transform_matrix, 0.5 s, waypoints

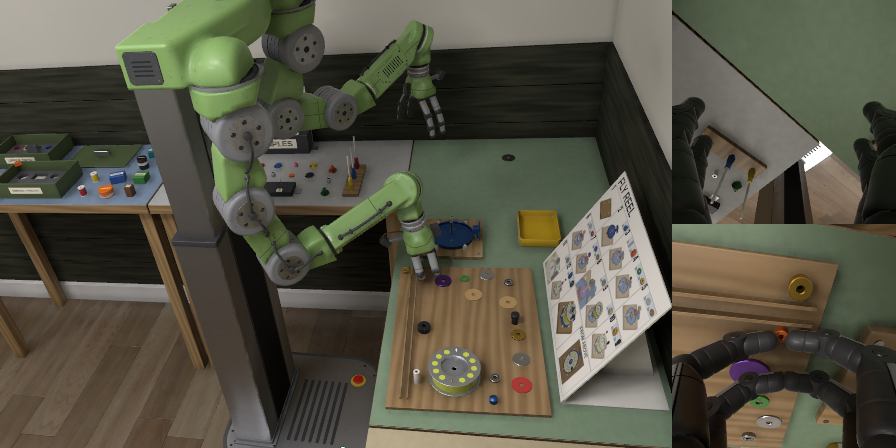R 397 20 15, 20 4 -98, -20 98 0, 5, tips 19 -12 131, 18 9 131, -18 6 130, -18 -6 129. L 333 485 179, 0 0 -100, 70 -71 0, 126, tips 18 74 147, 18 -74 147, -18 -74 147, -18 74 147. Base. Camera 538 -1178 1041, -24 78 -58, 97 21 -12
right matrix: -0.958 -0.205 0.201 0.397 -0.200 0.979 0.045 0.020 -0.205 0.003 -0.979 0.015; gripper: 0.005; thumb: 0.019 -0.012 0.131; index: 0.018 0.009 0.131; middle: -0.018 0.006 0.130; ring: -0.018 -0.006 0.129
left matrix: 0.711 0.703 0.001 0.333 0.703 -0.711 -0.003 0.485 -0.001 0.003 -1.000 0.179; gripper: 0.126; thumb: 0.018 0.074 0.147; index: 0.018 -0.074 0.147; middle: -0.018 -0.074 0.147; ring: -0.018 0.074 0.147
base: 0.000 0.000 0.000

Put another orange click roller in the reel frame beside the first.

right matrix: -0.966 -0.162 0.200 0.399 -0.158 0.987 0.035 0.023 -0.203 0.003 -0.979 0.033; gripper: 0.000; thumb: 0.019 -0.004 0.126; index: 0.018 -0.004 0.123; middle: -0.018 -0.002 0.125; ring: -0.018 0.002 0.124
left matrix: 0.712 0.703 0.000 0.333 0.703 -0.712 -0.002 0.485 -0.002 0.002 -1.000 0.179
